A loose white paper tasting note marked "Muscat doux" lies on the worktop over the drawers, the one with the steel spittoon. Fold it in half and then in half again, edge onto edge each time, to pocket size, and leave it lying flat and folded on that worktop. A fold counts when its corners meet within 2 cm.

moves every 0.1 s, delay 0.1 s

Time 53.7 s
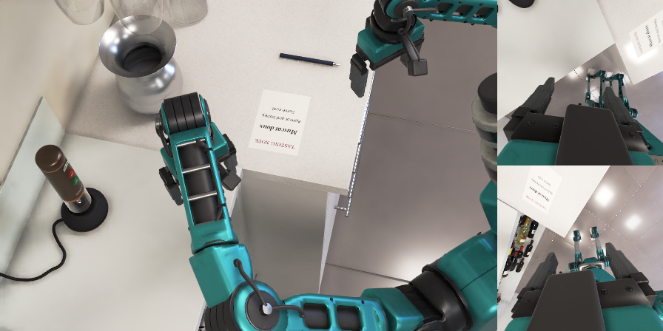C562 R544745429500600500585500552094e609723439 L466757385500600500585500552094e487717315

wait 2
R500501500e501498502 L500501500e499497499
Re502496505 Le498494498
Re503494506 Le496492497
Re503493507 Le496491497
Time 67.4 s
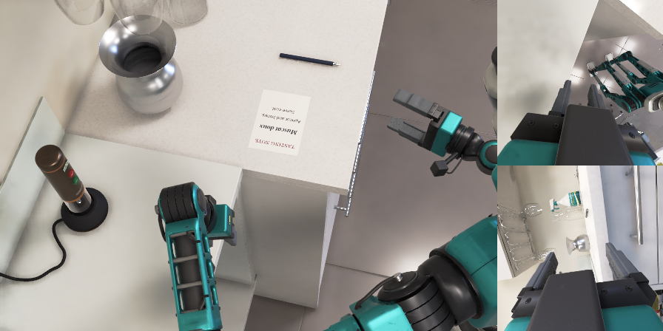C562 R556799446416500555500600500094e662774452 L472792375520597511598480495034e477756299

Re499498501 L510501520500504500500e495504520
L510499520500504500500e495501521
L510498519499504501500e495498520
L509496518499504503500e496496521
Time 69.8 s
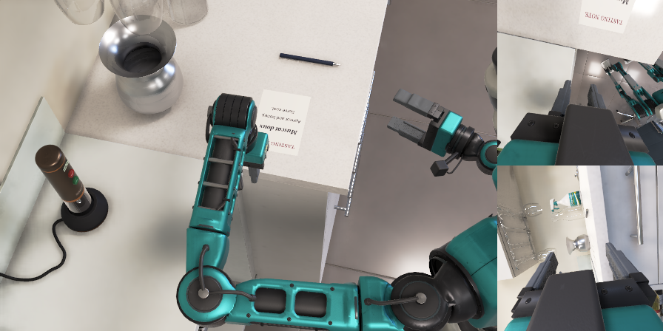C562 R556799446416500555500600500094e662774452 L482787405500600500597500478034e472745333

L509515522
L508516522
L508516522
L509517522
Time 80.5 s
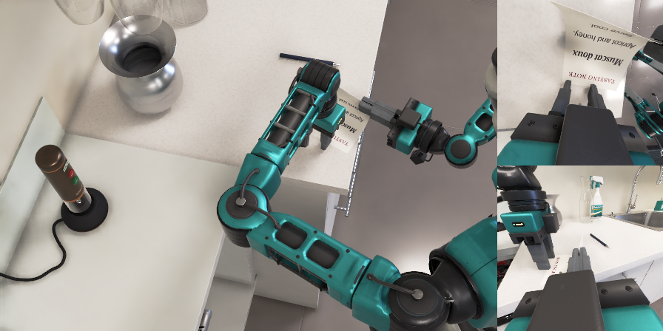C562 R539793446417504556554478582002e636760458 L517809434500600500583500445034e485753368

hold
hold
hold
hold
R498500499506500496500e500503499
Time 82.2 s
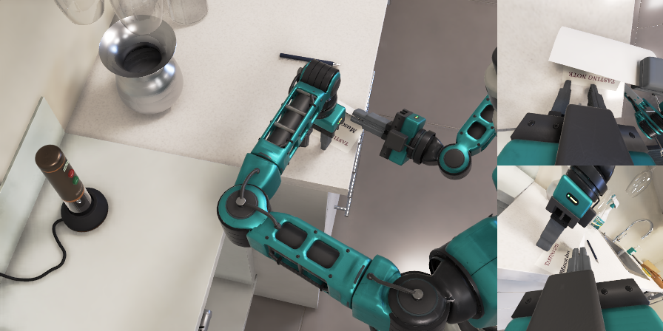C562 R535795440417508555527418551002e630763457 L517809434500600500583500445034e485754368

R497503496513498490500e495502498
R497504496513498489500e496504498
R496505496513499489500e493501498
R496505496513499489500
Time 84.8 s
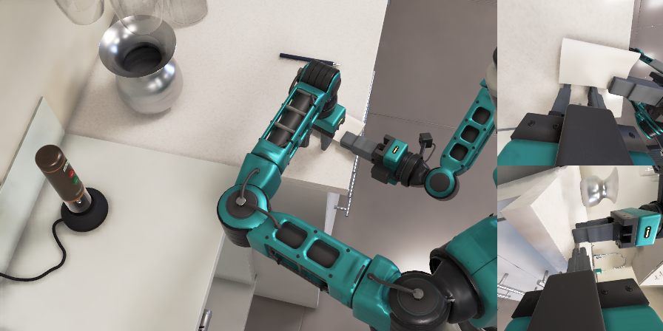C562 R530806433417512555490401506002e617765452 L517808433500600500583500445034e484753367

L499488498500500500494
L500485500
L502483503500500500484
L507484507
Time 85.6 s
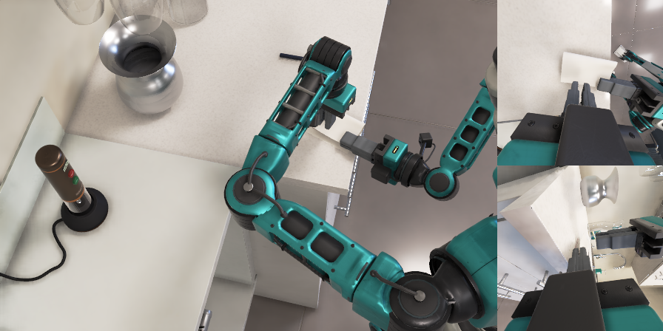C562 R530806433417512555490401506002e617765452 L524797440500600500583500445002e490748375

L518503519
L514507515
L509509511
L504507506
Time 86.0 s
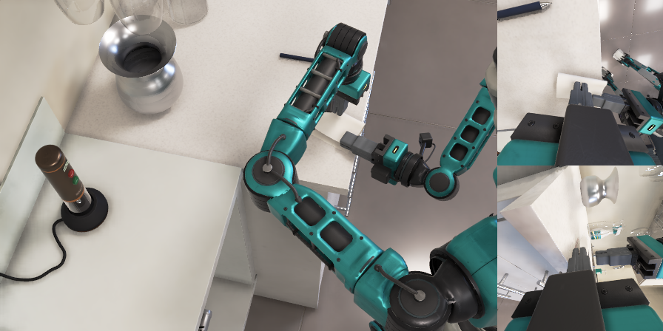C562 R530806433417512555490401506002e617765452 L530800447500600500583500445002e496749382

L502503502
hold
hold
L500504501
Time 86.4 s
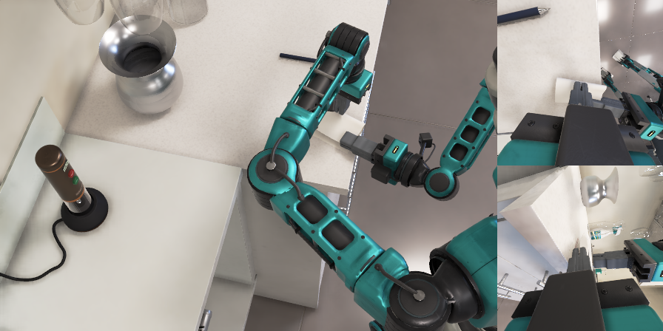C562 R530806433417512555490401506002e617765452 L530800448500600500583500445002e497750382

L500508502
L500509502
L499508501
L499506500
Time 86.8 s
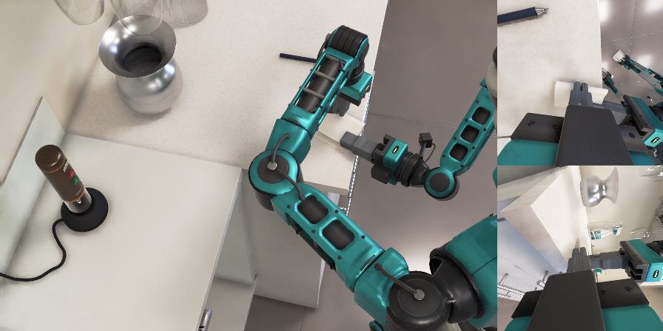C562 R530806433417512555490401506002e617765452 L530804448500600500583500445002e497751382

R500502500 L500504500
R500500500 L500502500
R500499500
R499499499 L499500499
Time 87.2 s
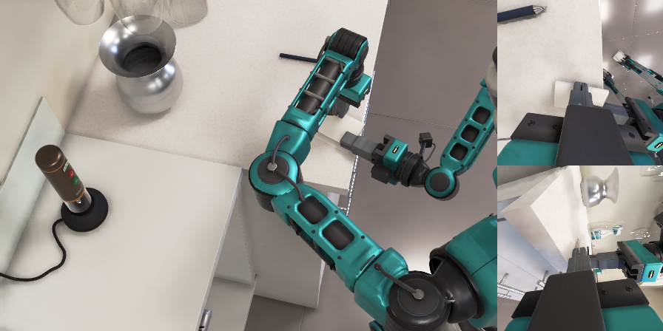C562 R530805432417512555490401507002e618764452 L530805448500600500583500445002e497752382

R498499498 L498500497
R498500497 L498500496
R498500497 L498500496
R498501498
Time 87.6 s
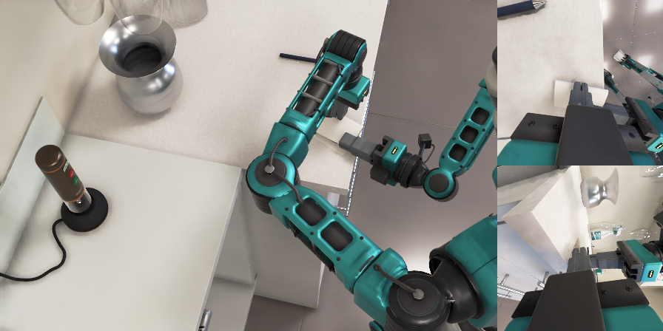C562 R530805431417512555490401507002e617765452 L529805447500600500583500445002e496752381

R499503499
hold
hold
L500496500
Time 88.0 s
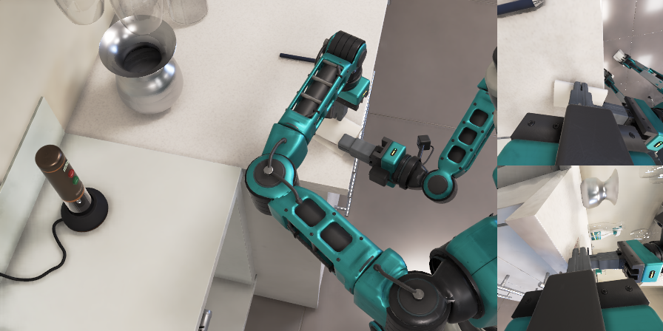C562 R529806431417512555490401506002e616765452 L529805447500600500583500445002e496752381

L499492499500500500507
L495488497
L490488493500500500517e491492493
L485491487e485492487
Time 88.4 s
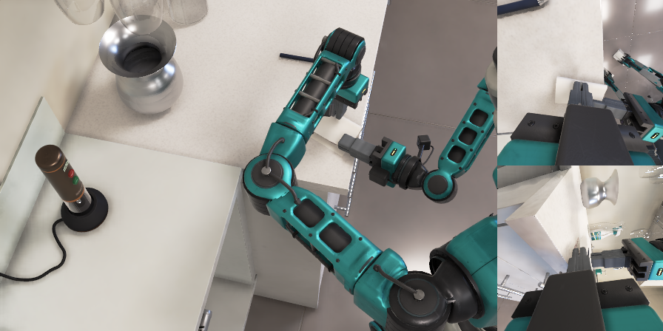C562 R529806431417512555490401506002e616765452 L527800445500600500583500445012e494750379

L480496482500501500518
L476502479500502500500
L475507479499503500507
L480510482
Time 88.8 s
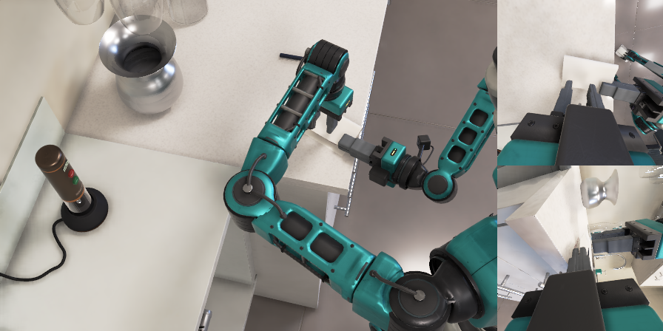C562 R529806431417512555490401506002e616765452 L518801436500600500582500442035e486750370

L486512487500501500500
L492514492
L497514497
L499509500
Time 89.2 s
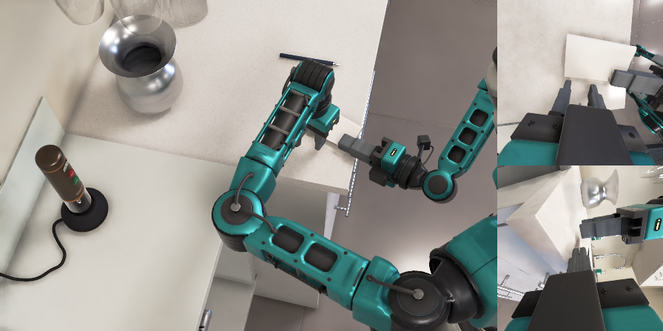C562 R529806431417512555490401506002e616765452 L514806432500600500581500442035e483753365

hold
hold
L500502501500501500500
L500504501500502500500
L500505501
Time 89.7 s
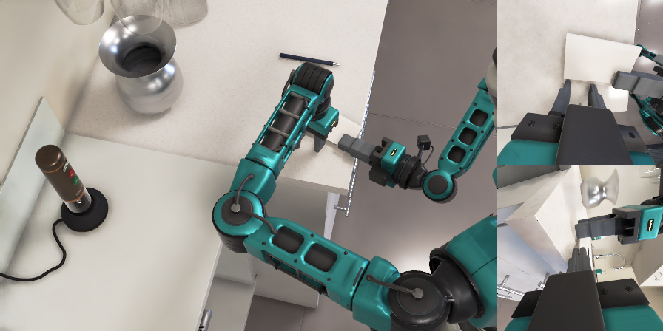C562 R529806431417512555490401506002e616765452 L514808432500600500580500440035e483753365

L500504501
hold
hold
R500499499
R500498499
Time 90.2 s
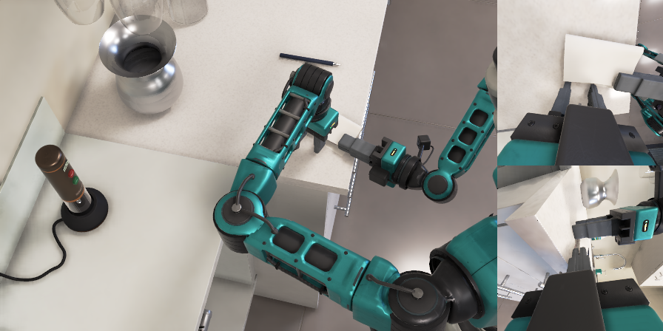C562 R529806431417512555490401506002e616765452 L514809432500600500580500440035e483754365

R499498500500501500500
R498499500500502500500
R498500499500502500500
R498500499500502500500
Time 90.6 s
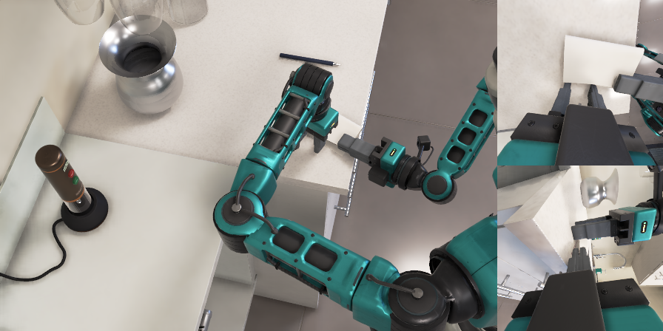C562 R529805431418512557490401507002e615766451 L514809432500600500580500440035e483754365

R497500500500503500500
R497500500
R499502500
R500504500
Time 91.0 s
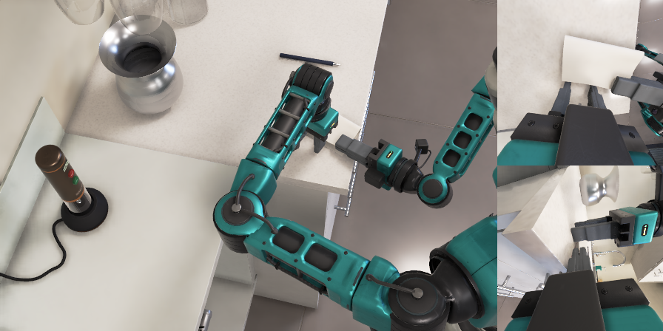C562 R528805430420512559490401507002e614767450 L514809432500600500580500440035e483754365

Re496500499
R500502500
hold
hold
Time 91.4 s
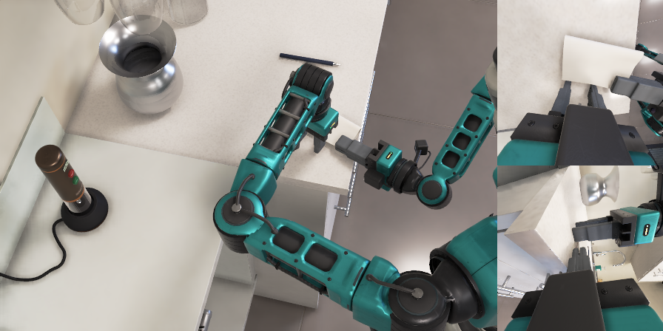C562 R528806431420512559491401507002e613767450 L514809432500600500580500440034e483754365

R500502500499500498500
R500502500498500497500
L500498500
L500495500
L500491499
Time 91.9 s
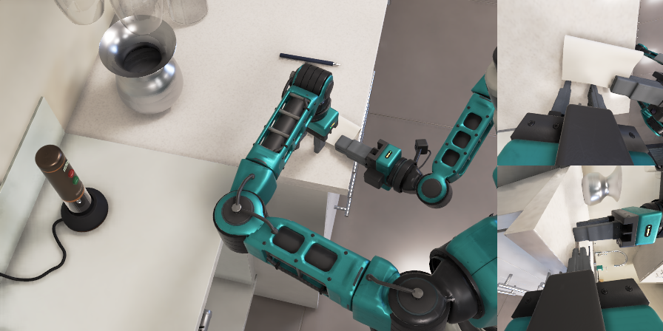C562 R528806431421514559489401509002e613766450 L514808432500600500580500440035e483753365

L500488498500500500494
L501485499
L504484502500500500484
L510485506
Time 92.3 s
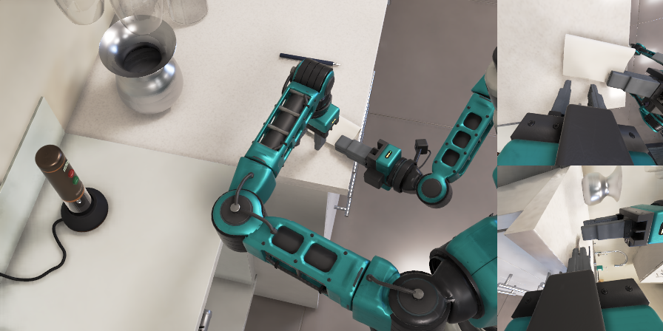C562 R528806430421514559488401509002e613766450 L515801432500600500580500440022e483751366

L514487510499500500488
L518491514e513492518
L520496517500500500496
L520500519
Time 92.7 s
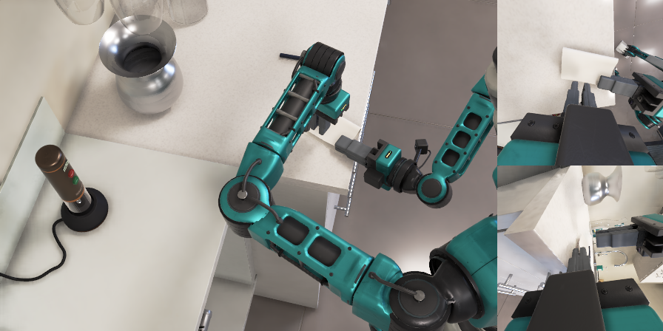C562 R528806430421514559489401509002e613767450 L522798438500600500580500440002e488748373

L518503518
L514507514
L510509510
L506507506
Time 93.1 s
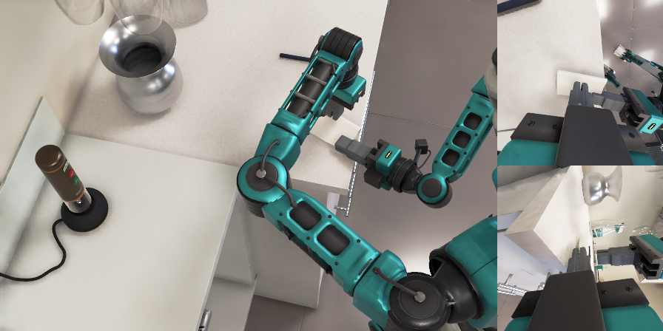C562 R528806430421514559488401509002e613767450 L528799444500600499580500440002e494749380

L503505503
hold
hold
hold
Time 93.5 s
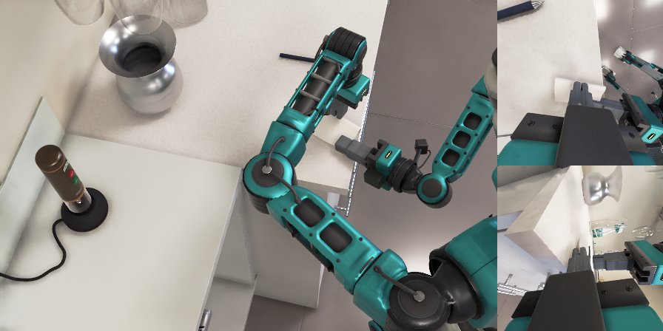C562 R528806430421514559488401509002e613767450 L529801446500600500580500440002e495750380

L499503501
L499506501
L499508501
L500507500
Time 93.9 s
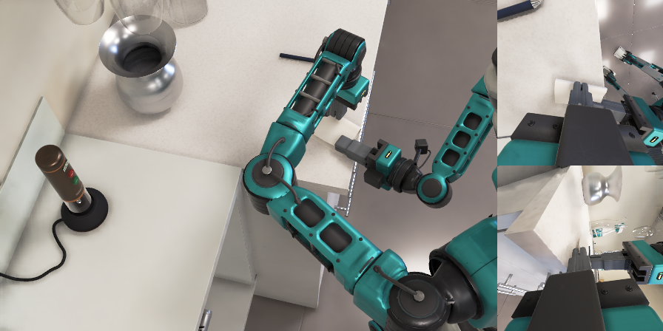C562 R528806430421514559488401509002e613767450 L529803446500600500580500440002e495751380

L500507500
L500506500
L500505500500500500497
L500505500
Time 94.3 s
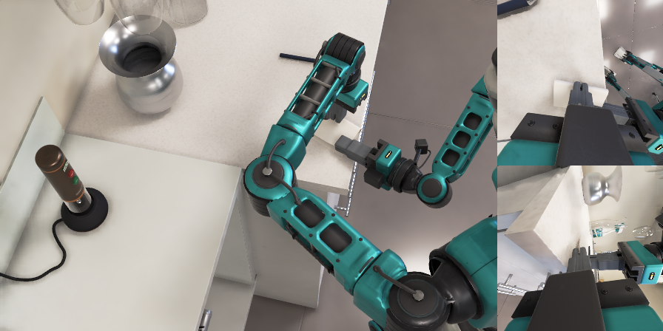C562 R528806430421514559488401509002e613767450 L529806446500600500580500440002e495752380

L500505500
L500504500
L500504500500500500506
L500505500
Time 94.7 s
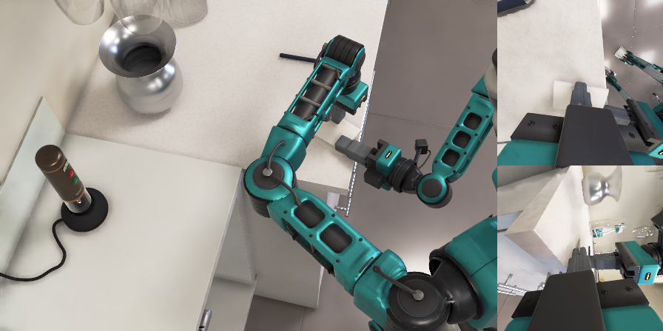C562 R528806431421514559488401509002e613767450 L529807446500600500580500440000e495753380

L500506501
L500506501
hold
hold
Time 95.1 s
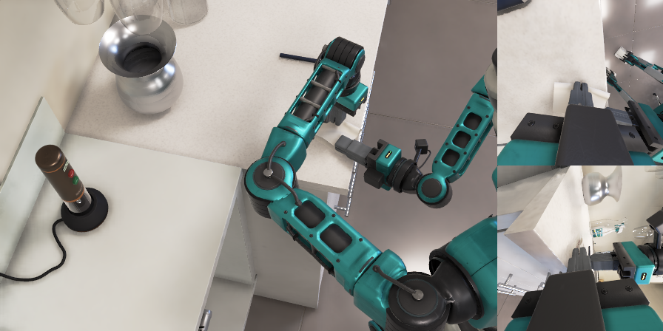C562 R528806431421514559488401508002e613767450 L529809446500600500580500440002e495754380

hold
hold
L500502500500500500506
hold
L500503500500500500511
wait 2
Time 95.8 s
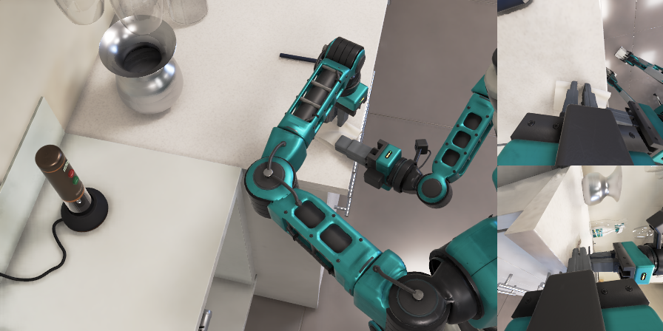C562 R528806430421514559488401509002e613767450 L529808446500600500580500440013e495754380

hold
L500503499500500500507
hold
hold
hold
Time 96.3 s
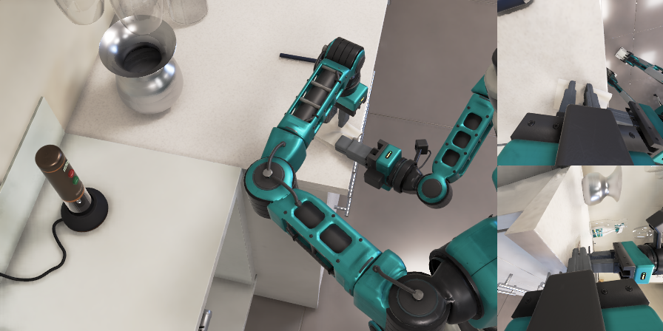C562 R528806430420514559488401508002e613767450 L529808446500600501580501440019e495754380

L501503499499500500508
hold
hold
hold
L501503499500500499507
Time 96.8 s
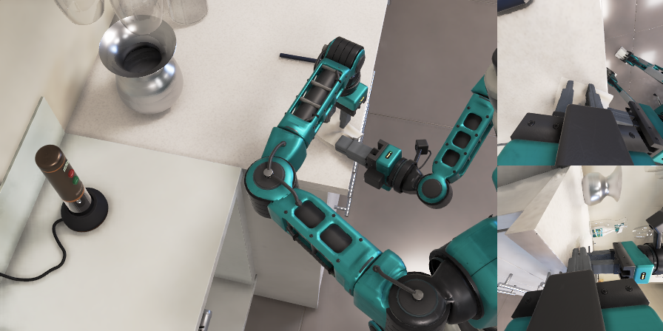C562 R528806430421514559488401508002e613767450 L529808446500600500580500440026e495754380

hold
hold
hold
L501503499499500500508
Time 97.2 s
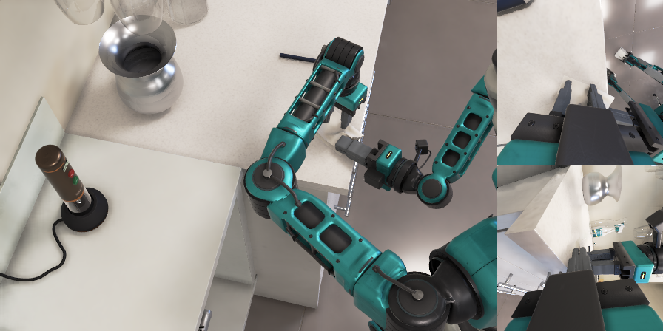C562 R528806430421514559488401508002e613767450 L529808446500600500580500440033e495754380

hold
hold
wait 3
L500502500500498500500
L498502501500496500500
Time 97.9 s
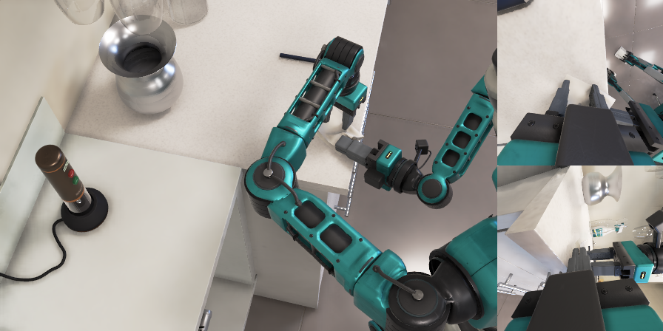C562 R528806430421514559488401508002e613767450 L528808446500600500581500442041e495754380

L497502501500494500500
L497502500500494500500
L497502500500494500500
L496502500500494500500
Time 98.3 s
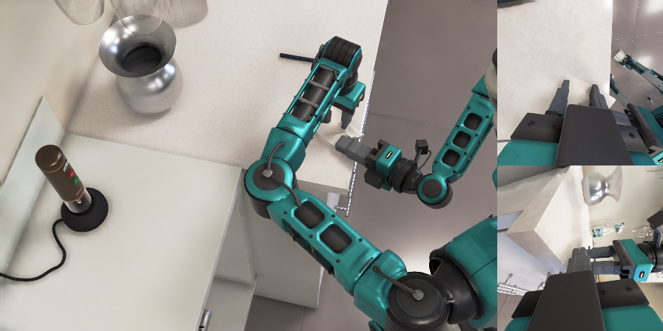C562 R528806430421514559488401509002e613767450 L527808446500600500585500448041e495754380

L496502500500494500500e497497497
L495502499500494500500
L495502500500494500500
L496502500500494500500
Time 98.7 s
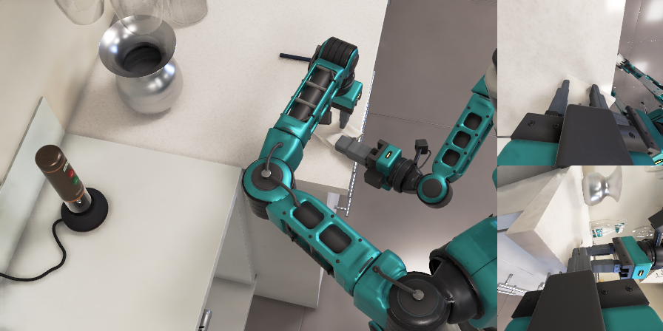C562 R528806430420514559488401509002e613767450 L526808446501600500590500456041e494753380

L495502500500494500500
L495503499500494501500
hold
L497503500
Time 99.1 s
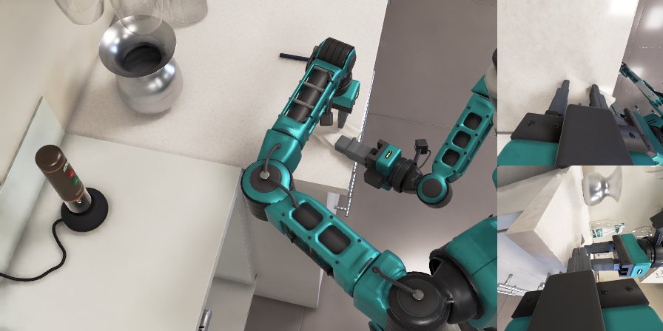C562 R528806430420514559488401509002e613767450 L525808446500600500593500463041e494753379

hold
L498503500500500500500
L498502500
L498499500
L498496500
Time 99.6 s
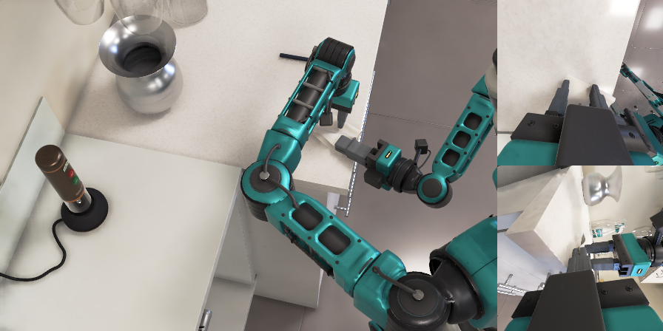C562 R528806430420514559488401509002e613767450 L525808446501600500593500463041e494753379

L499492500
L500490500500500500492
L503491499500503500495
L507494498500507500490
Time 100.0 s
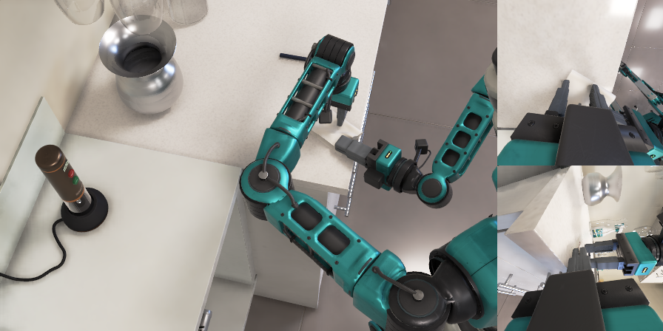C562 R528806430420514559488401509002e613767450 L524805446500600500593500462040e494752379

L508496497500509500500
L508496497500509500491
L508496497500509500500
L508496497500508500494
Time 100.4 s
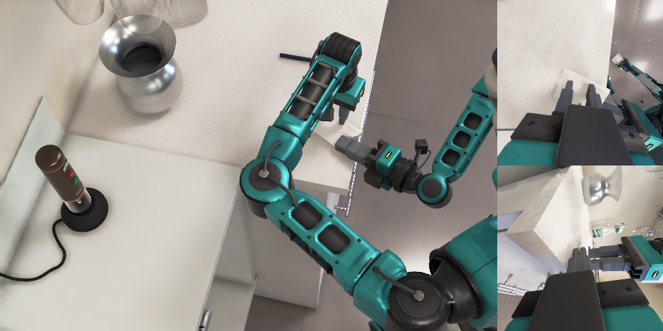C562 R528806430420514559488401509002e613767450 L528803445500600500587500450025e494751379

L508497497500508500500
L509497497500508500494
L508498497500505500500
L505500497
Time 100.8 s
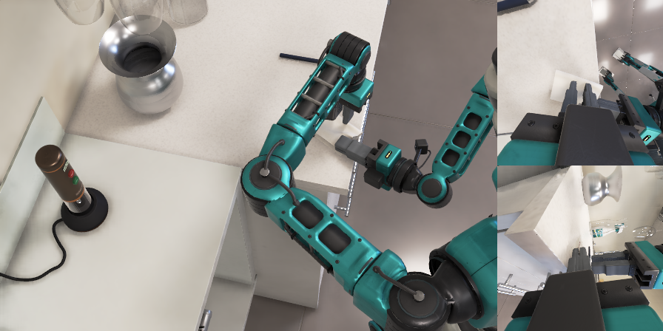C562 R528806430420514559488401509002e613767450 L532801443500600500580500440013e494750380

L503501498
L501501499
hold
hold
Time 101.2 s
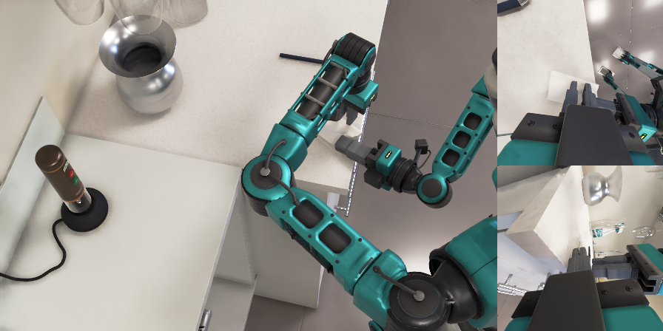C562 R528806430420514559488401509002e613767450 L533802443500600500580500440013e494751380

L496503503499507500500
L492505506499512500500
L490507508500508500500
L490508509
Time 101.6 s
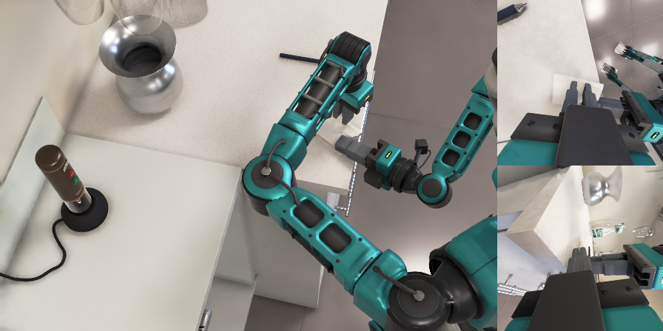C562 R528806430420514559488401509002e613767450 L529804445500600500573500431013e495751380

L493509508
L496508505
L498507502
L499507500
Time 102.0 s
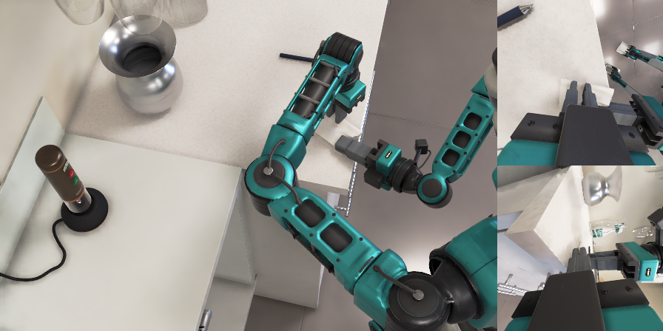C562 R528806430420514559488401509002e613767450 L528807447500600500573500432013e496753381

L500507500
L500506500
hold
hold
R500500501 L500504500
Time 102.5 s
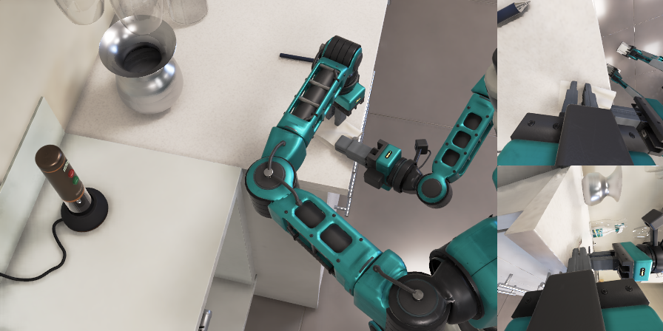C562 R528806430420514559488401509002e613767450 L528809447500600500573500432013e496754381

R500498501500500499514
R500497501500500500507
R499497500
R500500500
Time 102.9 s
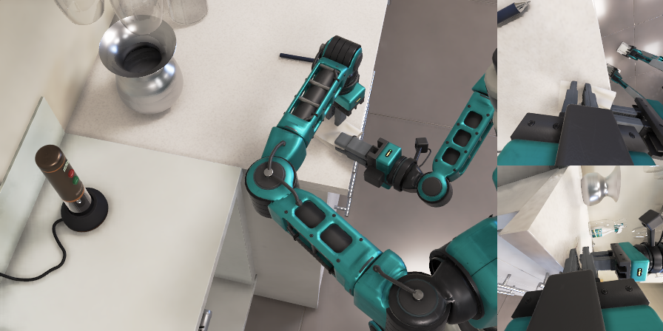C562 R528804431421514559488401509009e614766450 L528809447500600500573500432013e496754381

hold
R502499499
R505499497
R507500495e499498500
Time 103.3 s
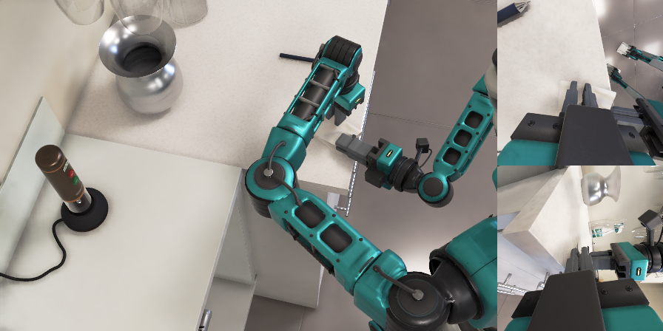C562 R529804430420515559488401509007e614766451 L528809447500600500573500432013e496754381

R508500493
R510499492
R512500491
R513500490
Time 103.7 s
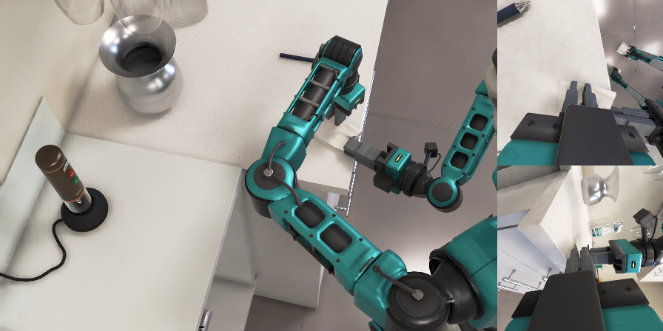C562 R534804426420515559488401509007e614766451 L528809447500600500573500432013e496754381

R513499489
R508499493
hold
hold
